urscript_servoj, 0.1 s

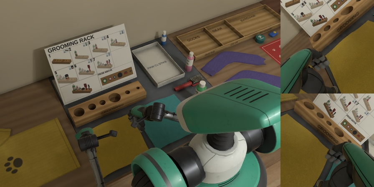R joints 23 12 -49 110 -2 -86 47, 430 22 76, -1 4 -100, 100 8 -1, 57, tips 15 11 124, 21 83 125, 4 82 125, -12 83 122, -27 83 109. L joints -1 22 1 120 26 -77 1, 440 244 75, -2 -5 -100, -98 18 1, 56, tips 15 -11 125, 21 -83 125, 4 -81 125, -12 -83 122, -27 -83 109. Torso joints 314. Base. Camera -240 456 1272, 53 -35 -77, -53 -85 3
servoj([0.4002, 0.2179, -0.8504, 1.9280, -0.0263, -1.5056, 0.8251]) # right
rq_move(104) # right
set_thumb([0.015, 0.011, 0.124]) # right
set_index([0.021, 0.083, 0.125]) # right
set_middle([0.004, 0.082, 0.125]) # right
set_ring([-0.012, 0.083, 0.122]) # right
set_little([-0.027, 0.083, 0.109]) # right
servoj([-0.0211, 0.3840, 0.0258, 2.0935, 0.4604, -1.3432, 0.0254]) # left
rq_move(106) # left
set_thumb([0.015, -0.011, 0.125]) # left
set_index([0.021, -0.083, 0.125]) # left
set_middle([0.004, -0.081, 0.125]) # left
set_ring([-0.012, -0.083, 0.122]) # left
set_little([-0.027, -0.083, 0.109]) # left
set_torso([0.314])
set_base([0.000, 0.000, 0.0000])

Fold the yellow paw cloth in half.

servoj([0.3814, 0.2210, -0.8934, 1.8622, -0.0582, -1.4234, 0.8715]) # right
rq_move(119) # right
set_thumb([0.015, 0.014, 0.124]) # right
set_index([0.021, 0.081, 0.125]) # right
set_middle([0.004, 0.081, 0.125]) # right
set_ring([-0.012, 0.080, 0.122]) # right
set_little([-0.027, 0.082, 0.109]) # right
servoj([-0.0671, 0.3662, 0.0057, 2.0486, 0.4308, -1.2509, 0.0096]) # left
rq_move(135) # left
set_thumb([0.015, -0.021, 0.124]) # left
set_index([0.021, -0.078, 0.125]) # left
set_middle([0.004, -0.077, 0.124]) # left
set_ring([-0.012, -0.080, 0.122]) # left
set_little([-0.027, -0.082, 0.109]) # left
set_base([0.000, 0.000, -0.0002])
